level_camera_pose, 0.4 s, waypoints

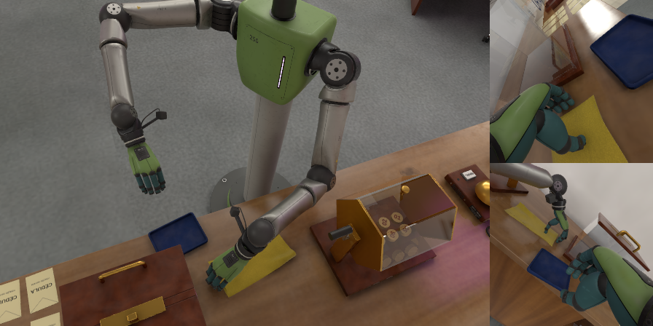R -208 943 562, 12 97 -22, 50 -25 -83, 28, tips 15 25 124, 21 69 125, 4 69 125, -13 68 122, -28 71 109. L 4 1079 339, 1 100 0, 84 -1 54, 58, tips 15 -10 124, 21 -84 126, 4 -83 125, -13 -83 122, -28 -85 109. Camera 1094, 5 82 57, 100 -6 0
R448736390512597478550475417028t500500500i500500500m500500500r500500500l500500500 L501770335501600500584499554058t500500500i500500500m500500500r500500500l500500500

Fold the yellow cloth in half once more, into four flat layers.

R448736390512597478550475417029t500499500i500501500l500501500 L502771335501600500584500554052t500496501i500505500m500504500r500504500l500504500
